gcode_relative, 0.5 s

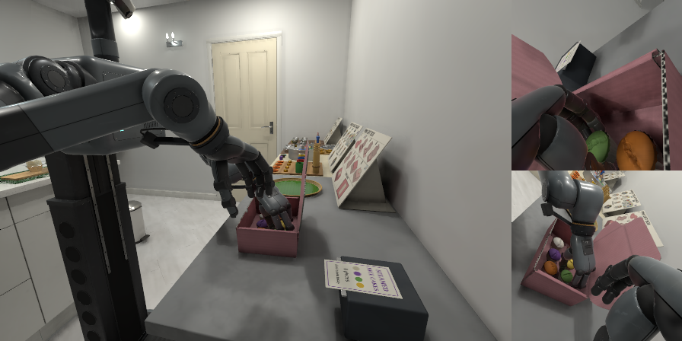R 517 -218 196, 23 4 -97, 29 95 10, 62, tips 16 7 124, 27 86 125, 6 86 125, -16 86 121. L 561 -42 28, 25 3 -97, -63 76 -14, 35, tips 17 -19 123, 26 -70 125, 6 -72 125, -13 -42 57. Base. Camera 638 -622 362, -23 94 -25, 97 23 -2

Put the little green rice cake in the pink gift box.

T1 G91 G1 X0.0 Y0.0 Z0.0 A0.0 B0.0 C0.0 S62.3
T2 G91 G1 X0.3 Y1.0 Z-4.3 A0.0 B0.0 C0.0 S40.7
T2 M100 (thumb) -0.9 9.9 1.3
T2 M100 (index) 0.0 -5.9 1.0
T2 M100 (middle) 0.0 -7.3 1.4
T2 M100 (ring) -0.1 1.0 0.6
